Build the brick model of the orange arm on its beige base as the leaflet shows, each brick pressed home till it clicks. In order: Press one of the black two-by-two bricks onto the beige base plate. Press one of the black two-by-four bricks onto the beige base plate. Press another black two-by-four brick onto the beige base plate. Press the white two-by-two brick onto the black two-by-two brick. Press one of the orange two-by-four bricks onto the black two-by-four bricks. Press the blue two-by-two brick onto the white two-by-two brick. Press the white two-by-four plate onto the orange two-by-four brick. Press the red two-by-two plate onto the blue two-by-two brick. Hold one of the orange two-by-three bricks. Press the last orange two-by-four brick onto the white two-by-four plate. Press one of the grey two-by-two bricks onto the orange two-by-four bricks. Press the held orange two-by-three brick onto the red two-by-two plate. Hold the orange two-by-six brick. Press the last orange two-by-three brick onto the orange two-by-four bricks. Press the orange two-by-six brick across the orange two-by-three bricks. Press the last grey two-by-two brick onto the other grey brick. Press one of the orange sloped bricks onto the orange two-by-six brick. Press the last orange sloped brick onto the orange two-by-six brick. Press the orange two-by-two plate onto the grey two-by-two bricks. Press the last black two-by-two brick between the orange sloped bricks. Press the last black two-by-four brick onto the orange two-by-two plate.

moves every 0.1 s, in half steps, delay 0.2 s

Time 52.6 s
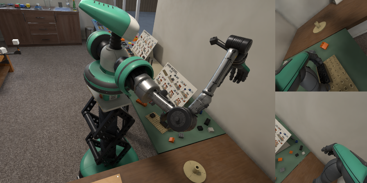C537 R613588401500600500583500555096t515488623i521606624m504606625r487607622l472604602e557608356 L575713443499600500440500580058t515492624i523420625m507420625r490457556l478458551e503654522

hold
L498504500500500502500
L497510503
L497516503
L497520503
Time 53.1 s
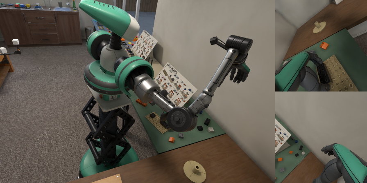C537 R613588401500600500583500555096t515488623i521606624m504606625r487607622l472604602e557608356 L575713443499600500440500580058t515492624i523420625m507419625r490457556l478458551e503653522

L497526503
L497530503
L497528503
L497530503
L497532503
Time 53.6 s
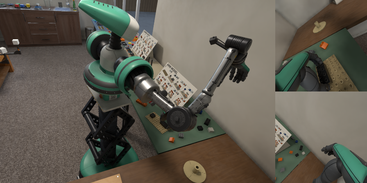C537 R612588401500600500583500555096t515488623i521606624m504606625r487607622l472604602e557608356 L575714443500600499440500580058t515493624i523420625m507420625r490457556l478458551e502654521

L495534503
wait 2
L497536505
hold
L495536505
hold
